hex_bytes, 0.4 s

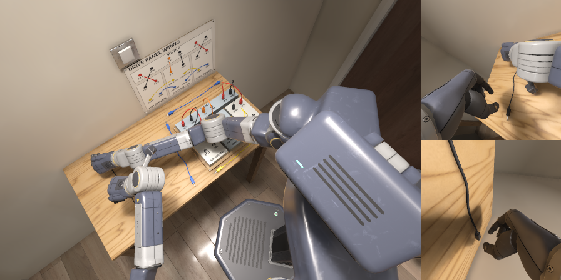R -479 918 390, -53 58 62, -76 0 -65, 11, tips 15 29 124, 15 65 125, 6 44 74, -10 40 65, -21 39 59. L -302 804 218, -6 100 -4, 99 5 -14, 11, tips 15 -29 124, 15 -65 125, 7 -43 74, -10 -40 66, -21 -39 59. Base. Camera 957, -3 89 45, 100 3 0

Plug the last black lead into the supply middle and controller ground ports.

88F80E8768077EB7F4E26800800800800800800800800800800800800800800800800800800800800800E45800800800800800800800800800800800800800800800800800800
